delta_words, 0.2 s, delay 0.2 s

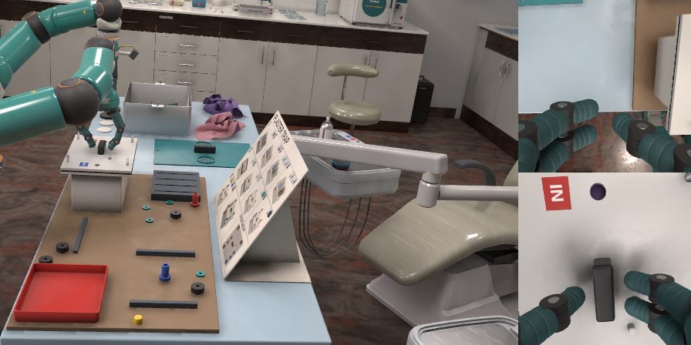R -347 564 1535, 3 100 0, 99 -3 11, 31, tips 0 -24 145, 12 24 146, -12 24 147. L -382 494 1752, 0 100 0, 4 0 -100, 11, tips 0 15 146, 12 -13 146, -12 -13 147. Base. Camera 720, 4 37 93, 99 -10 0

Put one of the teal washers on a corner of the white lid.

R right 49 up 28 near 6 tipaway 1 cw 4 close 4t500503499i500497500m500497499 L right 0t500500500i500500500m500500500
